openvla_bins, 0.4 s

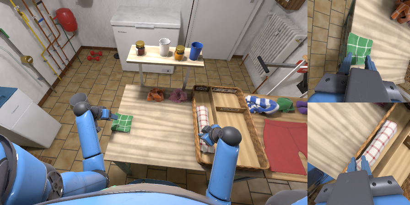R 263 171 721, -10 20 98, 73 -65 21, 18. L -256 95 824, 35 28 90, 94 -12 -33, 42. Base. Head 6 54. Camera 818, 0 -58 -81

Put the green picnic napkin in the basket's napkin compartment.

128 128 128 128 128 128 49 105 132 138 121 171 100 113 128 128 128 128 128
